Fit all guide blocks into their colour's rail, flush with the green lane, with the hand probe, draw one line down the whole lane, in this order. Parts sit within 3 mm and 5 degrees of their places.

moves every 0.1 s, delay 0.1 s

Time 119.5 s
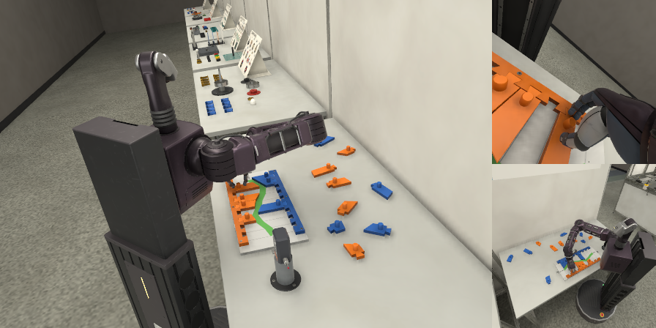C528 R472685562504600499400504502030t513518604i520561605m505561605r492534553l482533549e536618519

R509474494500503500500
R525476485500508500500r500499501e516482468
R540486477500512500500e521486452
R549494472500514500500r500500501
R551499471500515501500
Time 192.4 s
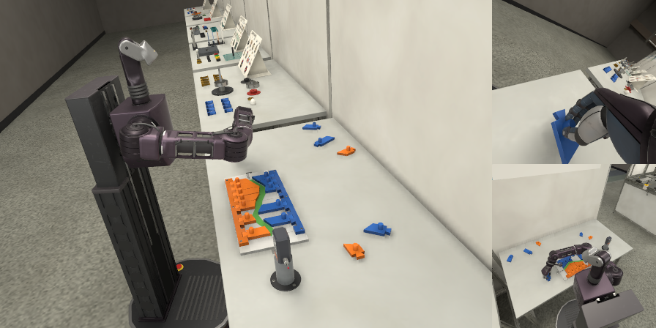C528 R470675617500600499457501590009t513527605i520548605m505548606r491535548l483532545e475631533

R508496472500519500500
R509499470500520500500
R509500470500520500500
R509500470500520500500
R509500470499521499500
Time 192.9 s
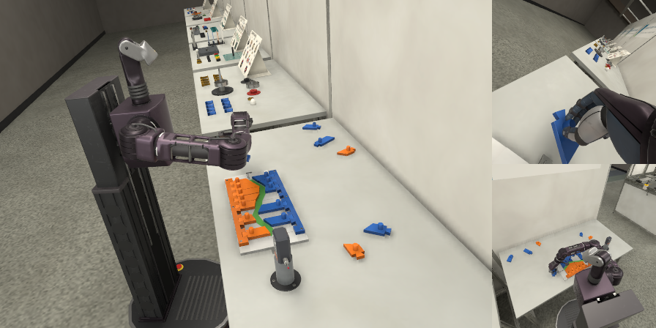C528 R475673602500600500489500599009t513527605i520548605m505548606r491535548l483532545e475629515

R509500470499521499500
R509500471500520500500
R509499471500520500500
R509499471499520500500
R509500470499521500500
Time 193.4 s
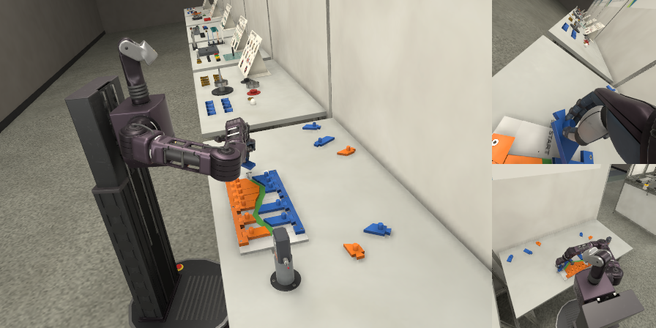C528 R480673587501600500525500597009t513527605i520548605m505548606r491535548l483532545e471628499

R509500470500521500500
R509500470499521499500
R509500471499520499500e487498478
R509500471499520500500
R509500471499520500500
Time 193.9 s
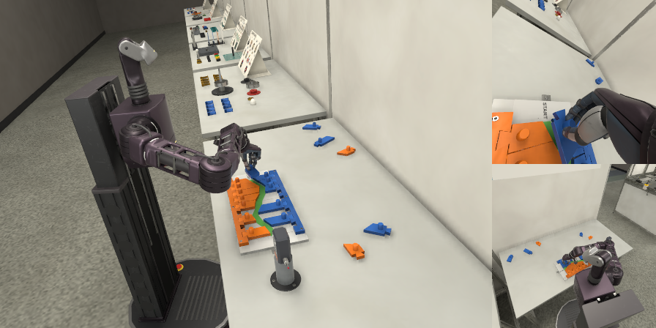C528 R485673571501600499558500581009t513527605i520548605m505548606r491535548l483532545e464629487

R509499471499521500500
R510500471499521500500
R509500471499520500500
R509500471499520499500
R509499471500521499500e490491488
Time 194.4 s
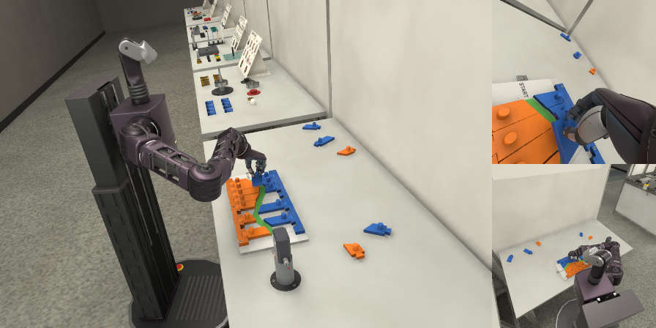C528 R491673556500600498583501556009t513527605i520548605m505548606r491535548l483532545e457629478

R509500471500521500500e492480487
R510499470499521500500e494477490
R510499471499520500500e494479491
R509499471499520500500e495480494
R509499471499521500500e495479493
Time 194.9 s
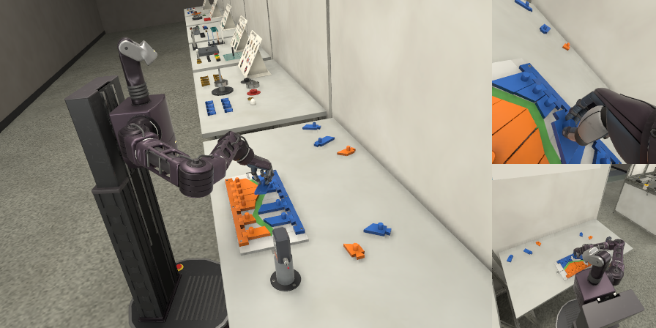C528 R495673542500600498597501526009t513527605i520548605m505548606r491535548l483532545e453622472

R510499471499521500500e497478495
R510500471499521500500e497479498
R509500470499520500500e497478498
R509499470499520500500e498478500
R509498471499520500500e498480500
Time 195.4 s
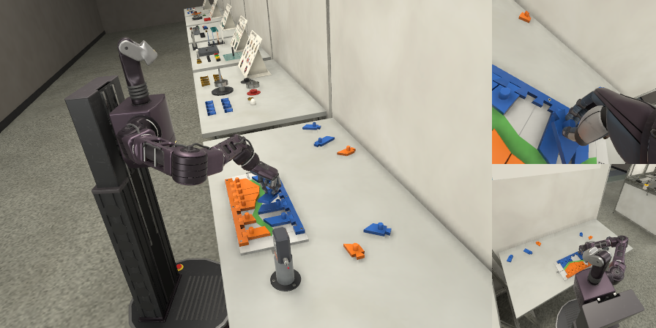C528 R501673527499600497599501489009t513527605i520548605m505548606r491535548l483532545e451611470

R509499472499521500500e501483504
R510499471499521500500e500489502
R510499471499521500500e501490503
R509499470499520500500e500491502
R509499471499520500500e500494501
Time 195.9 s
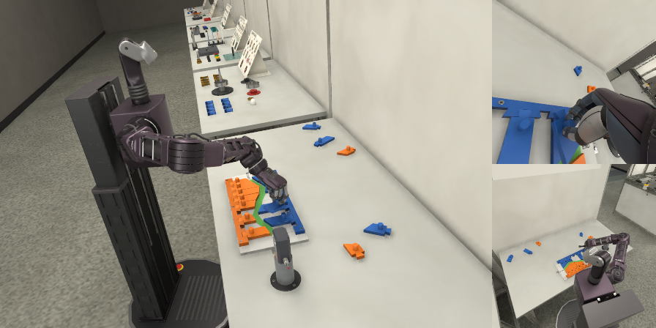C528 R507673510498600497587501451009t513527605i520548605m505548606r491535548l483532545e451603470

R509501472499520501500e502497502
R508505473499519501500e505496505
R506512481499514500500e506500505
R503518490500508499500e506507504
R500514497e504506503
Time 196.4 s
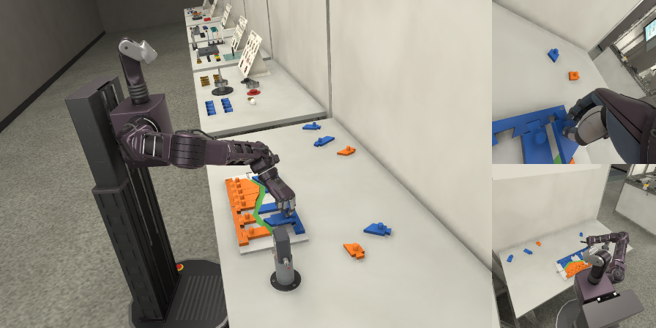C528 R511676497496600498569501427009t513527605i520548605m505548606r491535548l483532545e452601472

R500505500e501502501
Re500501500
hold
hold
R499502501499500501500
R499504502499499501500
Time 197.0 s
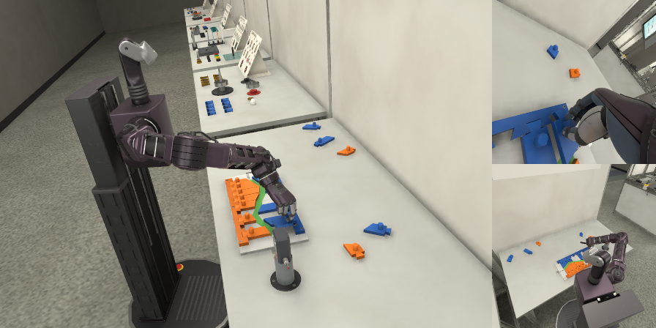C528 R511679496496600498568501427009t513527605i520548605m505548606r491535548l483532545e453603473

R499506502
R499505501
R499505501
R500505501
R500506501
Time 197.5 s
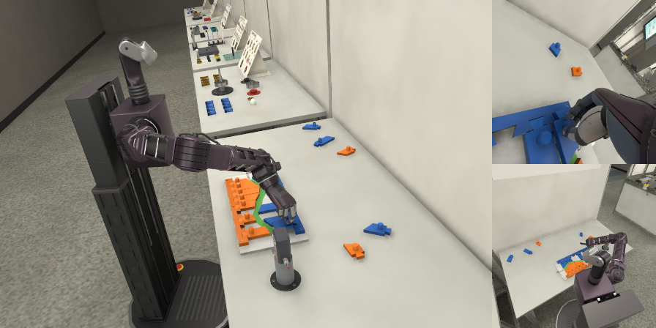C528 R511682496495600497568501427009t513527605i520548605m505548606r491535548l483532545e454605473

R499506501
R499504501
hold
hold
hold
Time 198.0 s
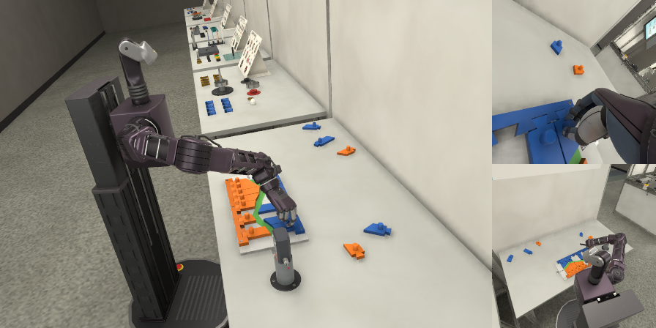C528 R511684497496600497568501427009t513527605i520548605m505548606r491535548l483532545e455606474

hold
hold
R499499502
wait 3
Rt500505499i499497499m500497499l500500501
Rt500499500i500499500m500499500l500500501
Rt500498500i500502500m500502500l501500500
Rt500496500i500504500m500504500l501500500
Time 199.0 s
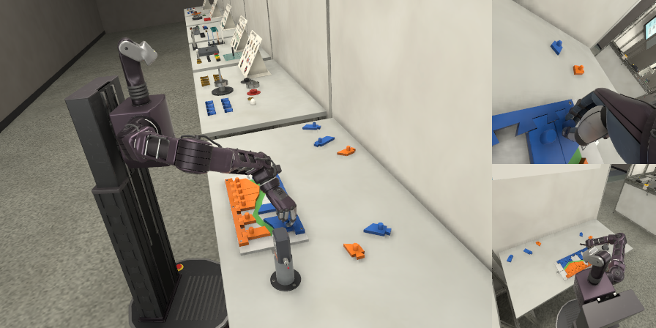C528 R511684497496600497568501427010t513526605i520548605m505548606r491535548l482532545e455606474

Rt500491500i500512500m500513499r500500501l500500501
Rt500493500i500512500m500512499r500500503
Rt500497500i500507500m500507500r500499503l500501503
Rm500501500r501498503
Rr500498503l500500502
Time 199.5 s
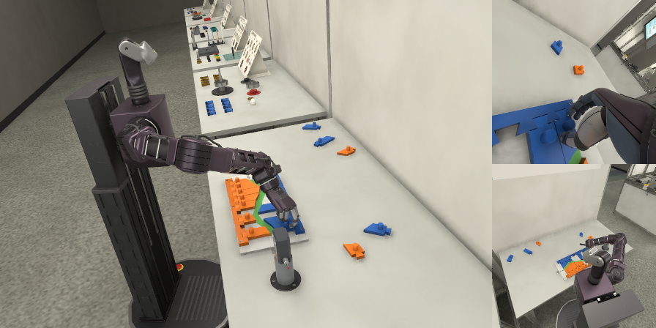C528 R511684497496600497568501427030t513518605i520560606m505561605r491535550l482532546e455606474

hold
Rr500500502l500500501
hold
R502491501l501501501
R507478501r500500501
R521473502500499499500
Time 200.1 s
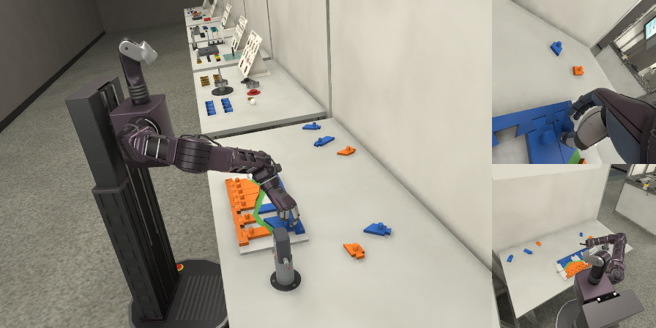C528 R511684497496600497568501427030t513518605i520560606m505561606r492533554l482533549e455606474

R540481503501497499500r500501501e514493516
R554491503501496498500e523501525
R559497503501496498500e526507530
R553499503501497498500
R541499502501498498500
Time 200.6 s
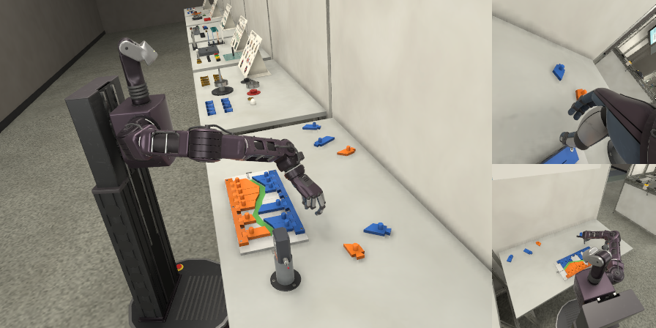C528 R532676498497600498572501430030t513518605i520560606m505561606r492534555l482533550e462604483

R525499501500498498500
R512499501
hold
R500499501500500499500
hold
B500500501
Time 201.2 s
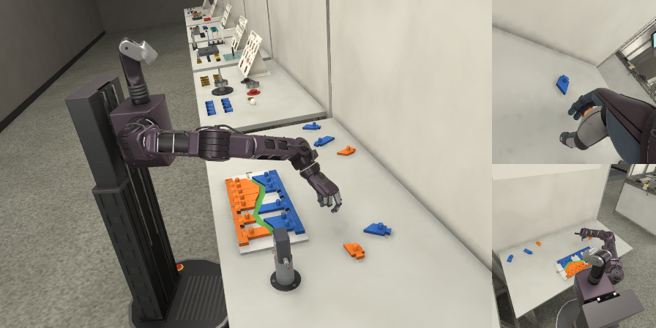C528 R544676498499600499573500432030t513518605i520560606m505561606r492534555l482533550e467608490

B503502507
B507505520
R500500502 B512509535
B516513550
B520517561
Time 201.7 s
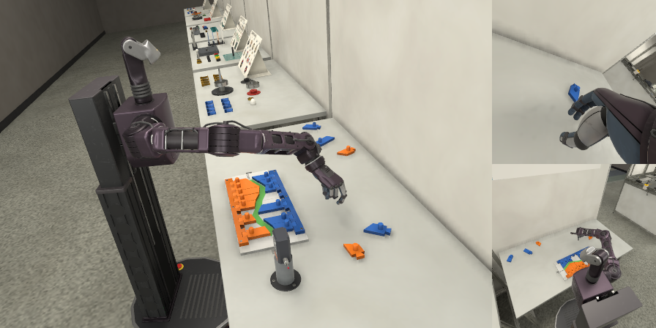C528 R552675511499600499578500437030t513518605i520560606m505561606r492534555l482533550e474608496

B523519569
B525521575
B526522578
B525521576
B524520573
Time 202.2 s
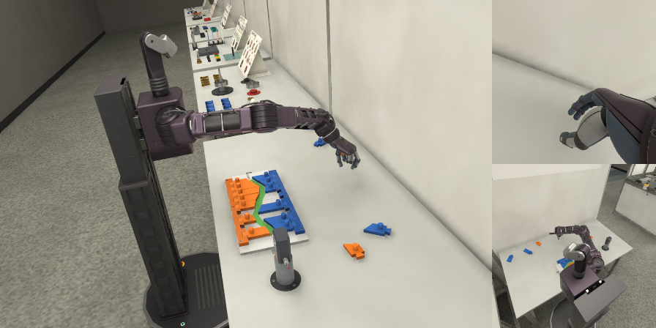C528 R574676565499600499591500459030t513518605i520560606m505561606r492534555l482533550e502608528

B521518565
B518515556
B514511543
B510507528
B505504513
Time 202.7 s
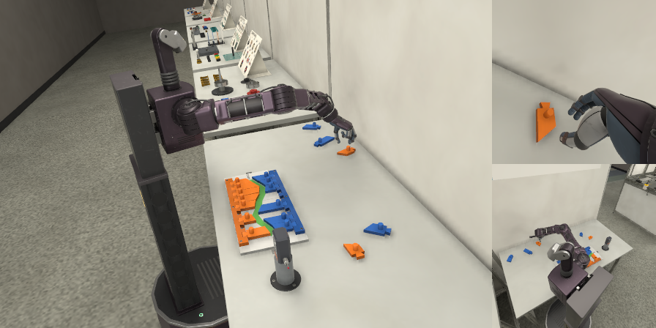C528 R582676610499600499598500478030t513518605i520560606m505561606r492534555l482533550e519608562

hold
hold
hold
hold
hold
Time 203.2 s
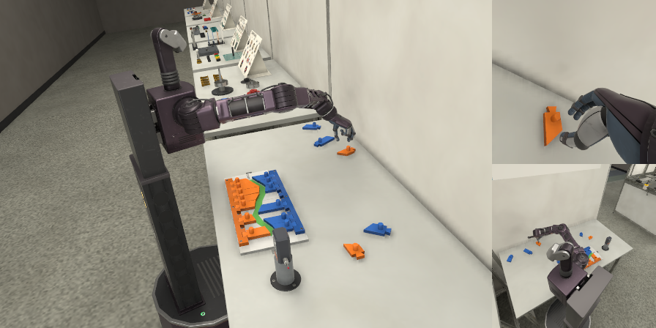C528 R582676612500600499598500479030t513518605i520560606m505561606r492534555l482533550e520608565

hold
hold
R509502504
R517506507501499499500
R515513507
R507517503
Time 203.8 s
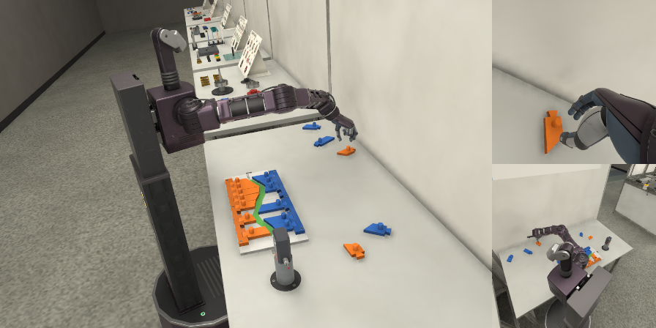C528 R585677614500600499598500480030t513518605i520560606m505561606r492534555l482533550e520611569

R501512501
hold
hold
hold
R499505500t500506500i500494500m500494500
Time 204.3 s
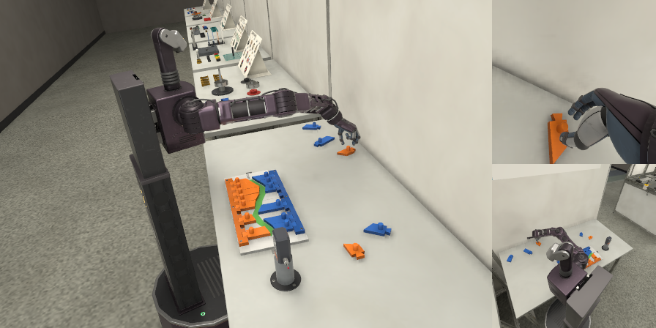C528 R587682614500600500598500480030t513518605i520560606m505561606r492534555l482533550e520615571

R499510500
R499513501t500506500i500494500m500494500
R499511501t500505500i500494500m500494500
Rt499505500i500494500m500494500
Rt499506500i500494500m500494500
